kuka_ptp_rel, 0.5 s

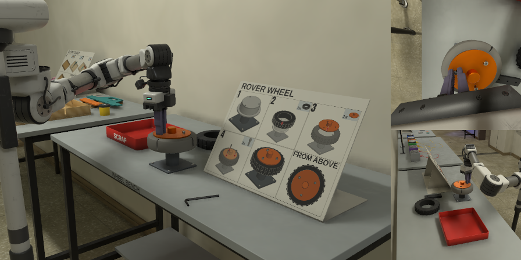R joints -26 97 71 124 74 101 149, 541 -225 124, 1 0 -100, 94 34 1, 9. Torso joints 551. Base. Camera -200 -1178 438, 66 71 -25, 73 -68 0

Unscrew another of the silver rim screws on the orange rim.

PTP_REL {A1 -1.37, A2 4.08, A3 2.02, A4 -0.05, A5 -2.11, A6 -4.14, A7 -33.75}
GRIP(0.0)
